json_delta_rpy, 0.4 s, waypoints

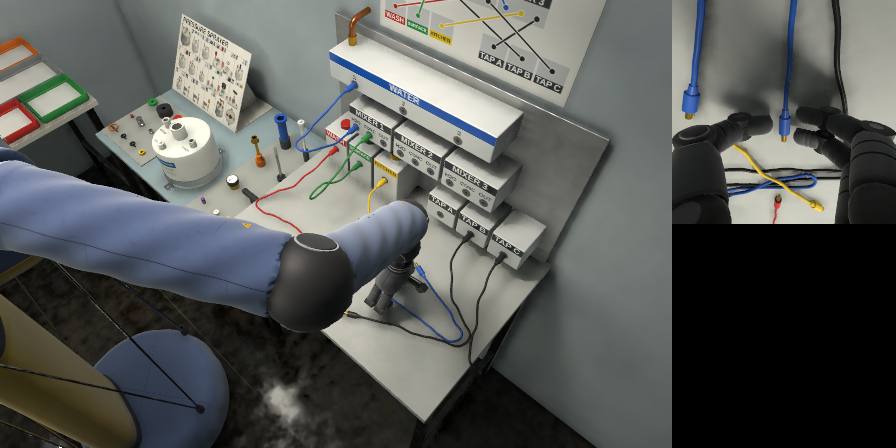R 707 -546 818, -1 11 -99, -99 -14 0, 25, tips 0 -24 158, 15 23 160, -15 23 160. Base. Camera 255 -969 1961, 35 49 -80, 76 -64 -6

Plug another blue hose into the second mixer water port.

{"arm": {"position": {"x": -1.1, "y": 0.8, "z": -17.4}, "rotation": {"roll": 0.1, "pitch": 0.2, "yaw": 0.3}, "thumb": {"thumb_x": 0.0, "thumb_y": 0.3, "thumb_z": 0.3}, "index": {"index_x": 0.0, "index_y": -0.3, "index_z": -0.1}, "middle": {"middle_x": 0.0, "middle_y": -0.5, "middle_z": 0.4}}}
